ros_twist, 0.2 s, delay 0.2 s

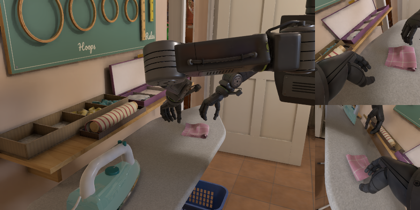R 414 -213 935, 3 8 -100, 68 73 8, 34, tips 12 16 104, 18 62 106, 3 62 106, -11 63 102, -23 65 92. L 480 1 986, -13 -22 -97, -87 50 0, 22, tips 12 -22 104, 18 -56 105, 3 -57 105, -11 -57 102, -23 -59 92. Base. Camera 37 911 1366, 48 -82 -30, -87 -50 0

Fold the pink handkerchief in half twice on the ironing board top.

right_twist: {linear: {x: 0.006, y: 0.007, z: -0.040}, angular: {x: 0.00, y: 0.00, z: 0.00}}
right_gripper: {position: 0.034}
right_thumb: {thumb_x: 0.000, thumb_y: 0.000, thumb_z: 0.000}
right_index: {index_x: 0.000, index_y: 0.000, index_z: 0.000}
right_middle: {middle_x: 0.000, middle_y: 0.000, middle_z: 0.000}
right_ring: {ring_x: 0.000, ring_y: 0.000, ring_z: 0.000}
right_little: {little_x: 0.000, little_y: 0.000, little_z: 0.000}
left_twist: {linear: {x: 0.000, y: 0.000, z: 0.000}, angular: {x: 0.00, y: 0.00, z: 0.00}}
left_gripper: {position: 0.022}
left_thumb: {thumb_x: 0.000, thumb_y: 0.000, thumb_z: 0.000}
left_index: {index_x: 0.000, index_y: 0.000, index_z: 0.000}
left_middle: {middle_x: 0.000, middle_y: 0.000, middle_z: 0.000}
left_ring: {ring_x: 0.000, ring_y: 0.000, ring_z: 0.000}
left_little: {little_x: 0.000, little_y: 0.000, little_z: 0.000}
cmd_vel: {linear: {x: 0.000, y: 0.000}, angular: {z: 0.00}}
